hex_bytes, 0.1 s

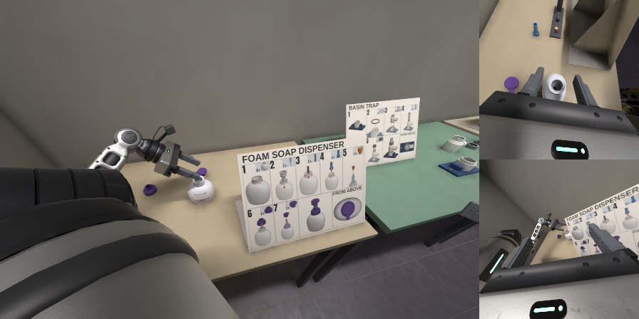R 246 149 72, -64 7 76, 72 40 57, 110. L -149 373 400, 75 64 14, 18 1 -98, 58. Base. Head 43 40. Camera 527, 0 64 77, 100 0 0

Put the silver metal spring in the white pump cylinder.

80080080080080080000089B7C98F67E77F7817879800800800800800
